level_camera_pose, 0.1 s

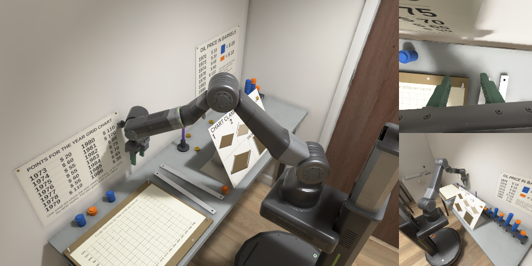R -259 889 939, -13 99 7, 45 0 90, 50. Base. Camera 1011, 0 62 78, 100 -1 0
R435722485487599507545500590050 B500500500

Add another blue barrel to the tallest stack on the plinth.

R426725475484598509549500587050
